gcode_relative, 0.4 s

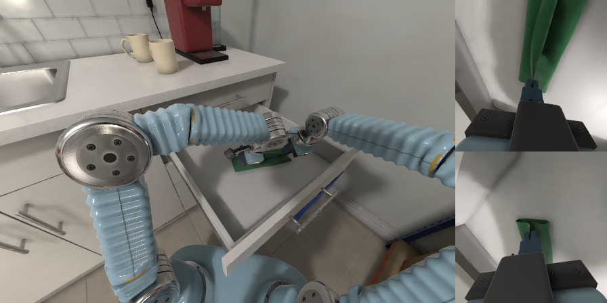R 529 -145 667, 41 18 -89, -82 -36 -45, 2. L 454 29 669, 35 31 -88, -82 -36 -45, 2. Camera 53 13 1092, 71 12 -69, 17 -99 0

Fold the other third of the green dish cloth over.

T1 G91 G1 X-7.7 Y-3.5 Z-10.9 A1.7 B-3.3 C-0.2 S3.7
T2 G91 G1 X-6.0 Y-3.4 Z-10.9 A1.2 B-3.0 C0.0 S0.2
